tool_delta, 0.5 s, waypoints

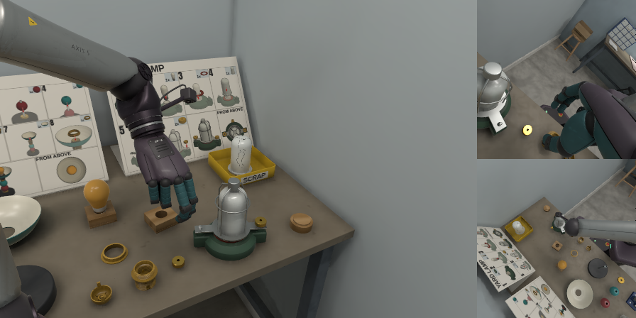R -93 408 518, 1 100 0, 62 0 -78, 44, tips 15 17 124, 24 76 125, 7 76 125, -10 40 66, -21 39 59. Camera 558, 3 50 86, 100 -6 0

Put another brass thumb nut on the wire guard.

R500500572500500505499t500500500i500500500m500500500r500500500l500501499
